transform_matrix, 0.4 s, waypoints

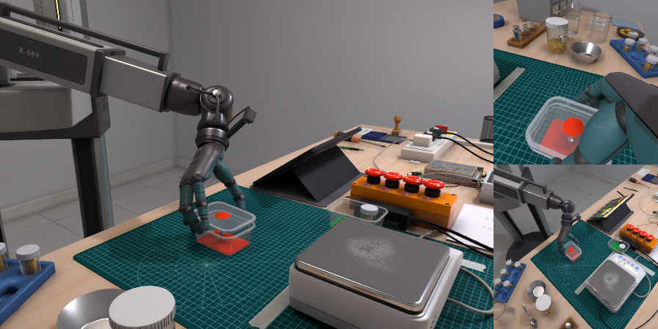R 391 542 57, 35 35 -87, 66 -75 -4, 81, tips 16 -1 122, 21 96 121, 4 96 123, -13 94 120, -28 93 103. Camera 1028 499 353, -95 13 -30, 13 99 0
matrix: 0.659 0.664 0.353 0.391 0.563 -0.747 0.355 0.542 0.499 -0.035 -0.866 0.057; gripper: 0.081; thumb: 0.016 -0.001 0.122; index: 0.021 0.096 0.121; middle: 0.004 0.096 0.123; ring: -0.013 0.094 0.120; little: -0.028 0.093 0.103

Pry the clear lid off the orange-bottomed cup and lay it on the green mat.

matrix: 0.659 0.664 0.353 0.391 0.563 -0.746 0.355 0.542 0.500 -0.035 -0.866 0.073; gripper: 0.064; thumb: 0.015 0.007 0.122; index: 0.021 0.090 0.122; middle: 0.004 0.091 0.123; ring: -0.012 0.095 0.120; little: -0.027 0.093 0.103
